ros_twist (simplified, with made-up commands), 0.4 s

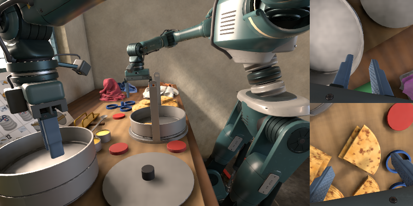R 460 -170 108, 0 0 -100, 100 2 0, 100. L 540 396 152, 0 0 -100, -70 71 -1, 30. Base. Camera 333 678 306, 6 -96 -28, -100 -5 -6

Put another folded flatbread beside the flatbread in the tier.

right_twist: {linear: {x: -0.001, y: -0.005, z: -0.009}, angular: {x: 0.00, y: 0.00, z: -0.02}}
right_gripper: {position: 0.100}
left_twist: {linear: {x: 0.000, y: 0.000, z: 0.000}, angular: {x: 0.00, y: 0.00, z: 0.00}}
left_gripper: {position: 0.030}
cmd_vel: {linear: {x: 0.000, y: 0.000}, angular: {z: 0.000}}
